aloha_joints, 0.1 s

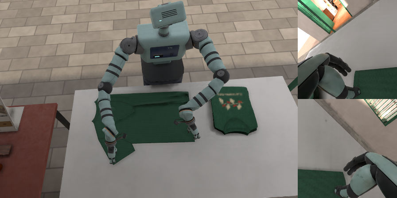R joints 64 48 -41 53 68 -65 46, 701 -380 46, 0 0 -100, 98 -21 -1, 38, tips 13 14 105, 18 64 105, 4 64 105. L joints 93 35 -94 80 83 -92 137, 614 116 47, 0 0 -100, -81 -58 0, 38, tips 13 -14 104, 18 -64 105, 3 -65 105. Torso joints 215. Base. Camera 1028 -157 1284, -50 2 -87, 10 99 -4
[1.628, 0.619, -1.643, 1.391, 1.457, -1.609, 2.395, 0.47, 0.013, -0.014, 0.104, 0.018, -0.064, 0.105, 0.003, -0.065, 0.105, 1.111, 0.842, -0.717, 0.925, 1.179, -1.137, 0.807, 0.47, 0.013, 0.014, 0.105, 0.018, 0.064, 0.105, 0.004, 0.064, 0.105, 0.215, 0.000, 0.000, 0.000]

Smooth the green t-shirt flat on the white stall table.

[1.606, 0.587, -1.651, 1.356, 1.430, -1.595, 2.396, 0.47, 0.013, -0.014, 0.104, 0.018, -0.064, 0.105, 0.003, -0.064, 0.105, 1.108, 0.812, -0.728, 0.882, 1.145, -1.102, 0.803, 0.47, 0.013, 0.014, 0.105, 0.018, 0.065, 0.105, 0.004, 0.065, 0.105, 0.215, 0.000, 0.000, 0.000]
